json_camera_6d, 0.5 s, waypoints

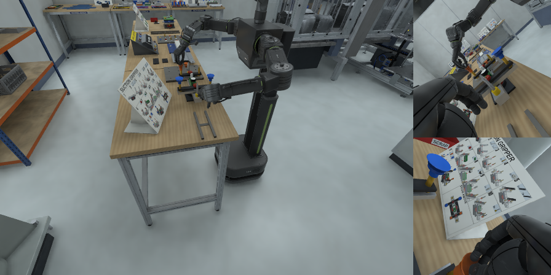R -180 -511 1328, -2 74 67, -75 43 -50, 1, tips 13 32 104, 19 46 105, 5 46 105, -8 34 55, -18 32 50. L 1 -184 981, -10 47 88, 22 87 -44, 52, tips 13 -7 105, 20 -71 106, 6 -72 105, -9 -34 55, -18 -33 50. Base. Camera 1595, 2 -74 -67
{"right": {"position": [-0.180, -0.511, 1.328], "rotation": [0.662, 0.513, -0.546, -0.749, 0.433, -0.501], "gripper": 0.001, "thumb": [0.013, 0.032, 0.104], "index": [0.019, 0.046, 0.105], "middle": [0.005, 0.046, 0.105], "ring": [-0.008, 0.034, 0.055], "little": [-0.018, 0.032, 0.050]}, "left": {"position": [0.001, -0.184, 0.981], "rotation": [0.971, -0.149, 0.186, 0.218, 0.870, -0.441], "gripper": 0.052, "thumb": [0.013, -0.007, 0.105], "index": [0.020, -0.071, 0.106], "middle": [0.006, -0.072, 0.105], "ring": [-0.009, -0.034, 0.055], "little": [-0.018, -0.033, 0.050]}, "base": [0.000, 0.000, 0.000]}

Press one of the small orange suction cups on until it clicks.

{"right": {"position": [-0.181, -0.507, 1.334], "rotation": [0.661, 0.513, -0.547, -0.750, 0.435, -0.498], "gripper": 0.004, "thumb": [0.012, 0.031, 0.105], "index": [0.020, 0.048, 0.106], "middle": [0.005, 0.047, 0.106], "ring": [-0.008, 0.034, 0.055], "little": [-0.018, 0.033, 0.050]}, "left": {"position": [0.000, -0.184, 0.981], "rotation": [0.971, -0.150, 0.185, 0.219, 0.870, -0.442], "gripper": 0.052, "thumb": [0.013, -0.007, 0.105], "index": [0.020, -0.072, 0.106], "middle": [0.006, -0.072, 0.105], "ring": [-0.009, -0.034, 0.056], "little": [-0.017, -0.033, 0.050]}, "base": [0.000, 0.000, 0.000]}
